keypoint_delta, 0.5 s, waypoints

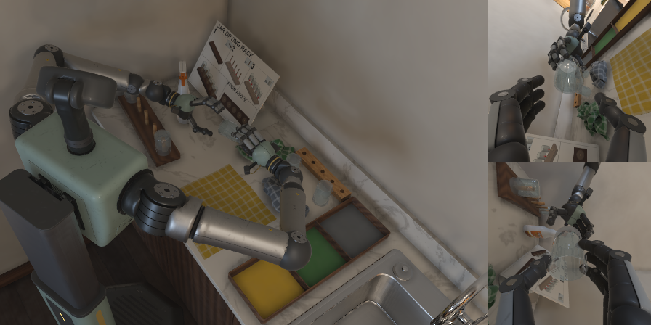R 76 1179 1110, -71 -4 71, -8 -99 -14, 52, tips 0 -38 145, 23 22 147, 0 32 147, -23 22 146. L -19 1179 1177, 89 14 -43, -30 89 -33, 80, tips 0 50 145, 23 -47 147, 0 -48 147, -23 -48 147. Base. Camera 2320, 6 76 64, 100 -8 0

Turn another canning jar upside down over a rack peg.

R500500499499485499502514503t500513498i500493498m500494499r500493498 L504508500504489492496479500t500500500i500500500m500500500r500500500 B500500500
